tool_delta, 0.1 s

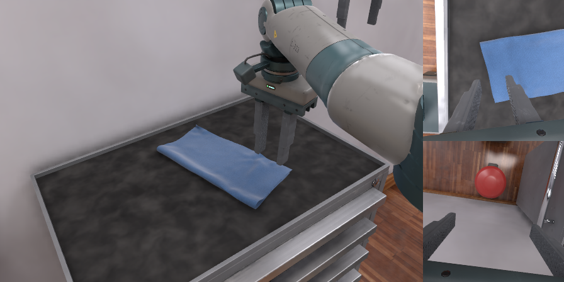R 405 310 1022, 0 100 0, -84 0 -55, 128. L 98 411 558, -4 100 4, -73 -5 68, 42. Camera 1468, -3 56 83, 100 5 0

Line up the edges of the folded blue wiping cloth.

R499500500 L480495549500500496489
